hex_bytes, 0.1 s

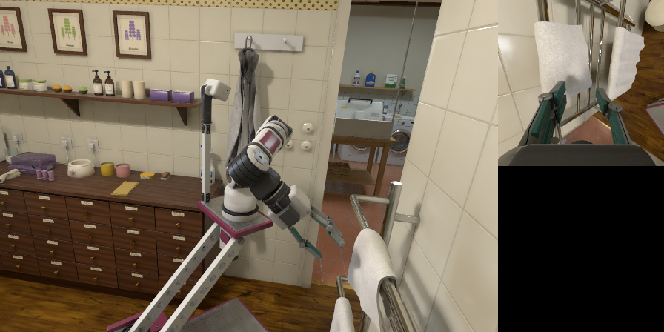R 192 382 588, 74 66 -12, -66 75 10, 52. Camera 1678, 2 33 94, 100 -5 0

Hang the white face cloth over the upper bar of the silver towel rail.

805845721800800800858
